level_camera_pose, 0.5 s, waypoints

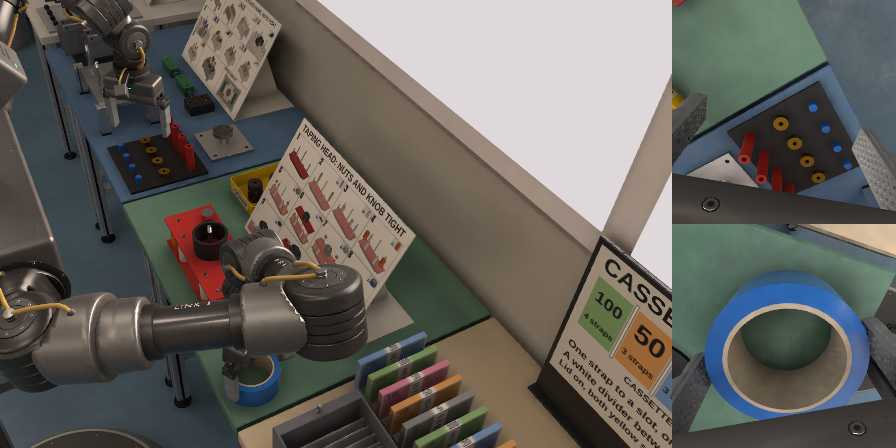R -90 1025 738, 0 100 0, -50 0 -86, 110. L -376 832 1229, 0 100 0, -97 0 25, 110. Camera 1064, 4 66 75, 100 -6 0
R477756435500600500450500414110 L406708557500600500403500525110

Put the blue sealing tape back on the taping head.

R477758434500600500450500414094
